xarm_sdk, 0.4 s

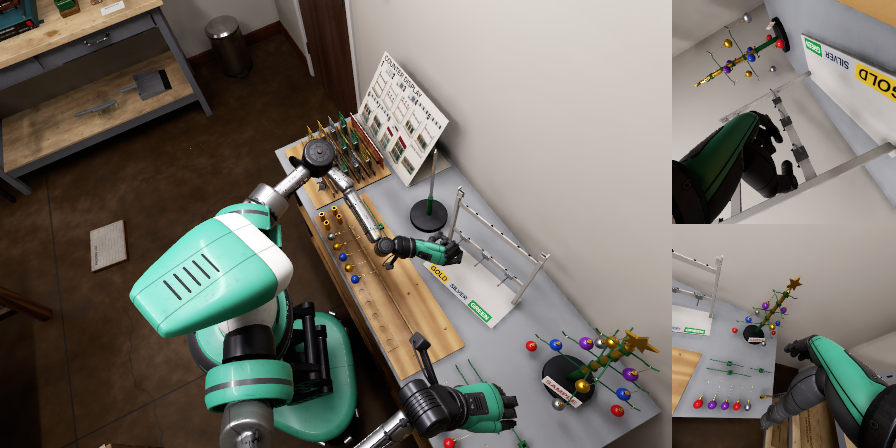R 506 -309 433, 0 0 -100, 100 0 0, 96, tips 15 -12 123, 21 106 124, 4 106 125, -13 107 122, -28 104 102. L 630 157 158, 83 51 -24, -52 85 1, 17, tips 17 -24 107, 17 -70 108, 6 -44 75, -10 -40 66, -21 -39 60. Base. Camera 354 -392 1301, -5 51 -86, 98 -12 -13
right.set_servo_cartesian([506.4, -309.4, 433.0, 180.0, 0.0, 90.0])
right.set_gripper_position(850)
right.move_thumb(14.9, -12.0, 123.1)
right.move_index(21.1, 105.6, 124.2)
right.move_middle(3.9, 106.3, 125.3)
right.move_ring(-12.5, 106.7, 121.6)
right.move_little(-28.2, 104.4, 102.2)
left.set_servo_cartesian([629.8, 157.5, 157.6, 178.0, 76.4, -150.5])
left.set_gripper_position(153)
left.move_thumb(16.6, -24.4, 106.8)
left.move_index(16.9, -69.7, 107.9)
left.move_middle(6.5, -43.8, 74.7)
left.move_ring(-10.1, -40.5, 66.0)
left.move_little(-21.5, -39.2, 59.7)
base.move(0.0, 0.0, 0.0)

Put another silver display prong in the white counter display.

right.set_servo_cartesian([506.1, -309.3, 433.4, 179.9, 0.0, 90.0])
left.set_servo_cartesian([563.1, 202.0, 158.4, 177.5, 68.4, -151.1])
left.set_gripper_position(155)
left.move_thumb(16.3, -24.0, 106.3)
left.move_index(17.2, -69.8, 107.0)
left.move_middle(6.5, -43.8, 74.8)
left.move_ring(-10.1, -40.7, 66.5)
left.move_little(-21.3, -39.1, 60.0)
